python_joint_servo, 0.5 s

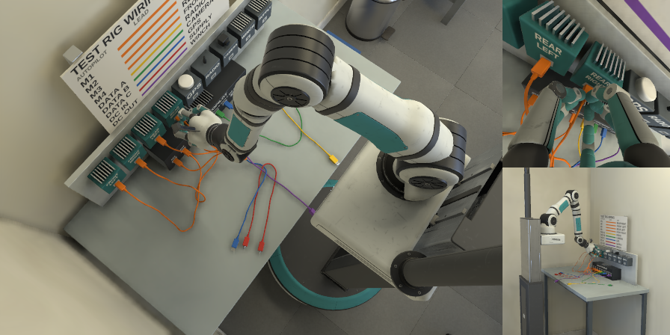R joints -25 48 124 30 -46 103, 607 160 1042, 79 -2 -61, -21 -95 -25, 15, tips 0 -15 143, 10 -4 141, 8 11 141, -6 17 144, -16 -12 144. Torso joints 918. Base. Camera 192 420 2126, 16 -24 -96, -79 -61 2
arm.servo_j([-0.439, 0.840, 2.164, 0.517, -0.794, 1.805])
arm.gripper.move(0.015)
arm.move_thumb(0.000, -0.015, 0.143)
arm.move_index(0.010, -0.004, 0.141)
arm.move_middle(0.008, 0.011, 0.141)
arm.move_ring(-0.006, 0.017, 0.144)
arm.move_little(-0.016, -0.012, 0.144)
torso.move(0.918)
base.move(0.000, 0.000, 0.000)

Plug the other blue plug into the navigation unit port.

arm.servo_j([-0.451, 0.756, 2.327, 0.427, -0.866, 1.833])
arm.gripper.move(0.037)
arm.move_thumb(0.000, -0.027, 0.146)
arm.move_index(0.026, -0.008, 0.146)
arm.move_middle(0.016, 0.022, 0.146)
arm.move_ring(-0.016, 0.023, 0.146)
arm.move_little(-0.027, -0.009, 0.146)
